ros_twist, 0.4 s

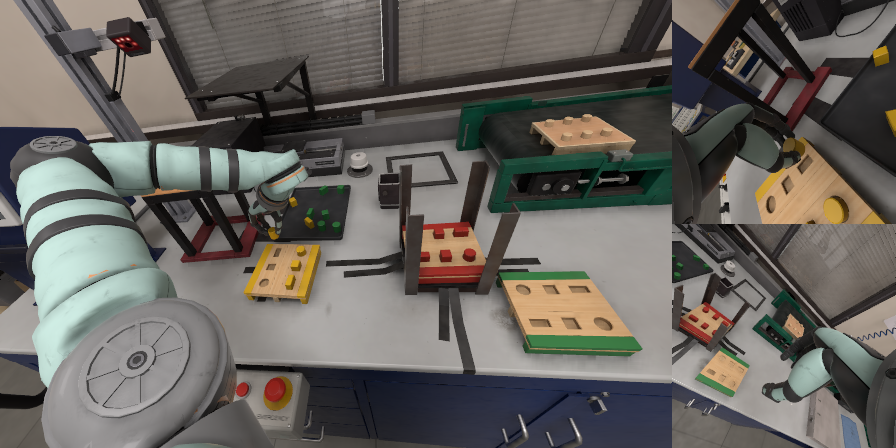R 492 -56 422, 0 0 -100, 86 50 0, 26, tips 13 13 104, 13 66 105, 5 36 62. L 345 554 93, 2 1 -100, 45 -89 0, 15, tips 13 -25 104, 20 -53 105, 5 -52 105. Base. Head 46 33. Camera 168 65 499, 46 60 -65, 70 -70 -15

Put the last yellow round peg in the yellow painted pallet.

right_twist: {linear: {x: 0.000, y: 0.000, z: 0.000}, angular: {x: 0.00, y: 0.00, z: 0.00}}
right_gripper: {position: 0.026}
right_thumb: {thumb_x: 0.000, thumb_y: 0.000, thumb_z: 0.000}
right_index: {index_x: 0.000, index_y: 0.000, index_z: 0.000}
right_middle: {middle_x: 0.000, middle_y: 0.000, middle_z: 0.000}
left_twist: {linear: {x: -0.190, y: -0.144, z: -0.013}, angular: {x: 0.00, y: 0.01, z: 0.76}}
left_gripper: {position: 0.001}
left_thumb: {thumb_x: 0.000, thumb_y: -0.004, thumb_z: 0.000}
left_index: {index_x: -0.002, index_y: 0.003, index_z: 0.000}
left_middle: {middle_x: 0.000, middle_y: 0.000, middle_z: 0.000}
cmd_vel: {linear: {x: 0.000, y: 0.000}, angular: {z: 0.000}}
head: {pan: 0.00, tilt: 0.00}
